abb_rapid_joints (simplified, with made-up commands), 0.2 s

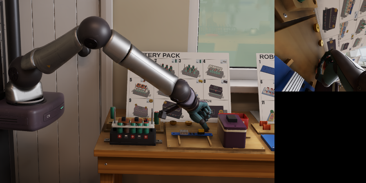R joints 22 64 43 79 25 22 -143, 699 165 5, 63 10 -77, -17 99 0, 6, tips 18 32 106, 19 61 108, 6 45 62, -10 42 56, -22 41 51. Torso joints 572. Base. Camera 734 -1326 475, -20 96 -22, 98 20 1
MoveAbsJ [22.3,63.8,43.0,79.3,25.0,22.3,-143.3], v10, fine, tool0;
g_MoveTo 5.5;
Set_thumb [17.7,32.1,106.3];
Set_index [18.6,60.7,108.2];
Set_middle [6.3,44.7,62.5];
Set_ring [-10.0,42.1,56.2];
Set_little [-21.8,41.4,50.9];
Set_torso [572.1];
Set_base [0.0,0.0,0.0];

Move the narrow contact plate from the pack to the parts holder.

MoveAbsJ [22.6,64.1,43.2,79.4,24.9,22.1,-143.5], v10, fine, tool0;
g_MoveTo 0.0;
Set_thumb [18.8,40.2,102.5];
Set_index [20.0,50.3,102.7];
Set_middle [6.3,44.7,62.4];
Set_ring [-10.5,41.6,56.8];
Set_little [-21.4,41.4,50.8];
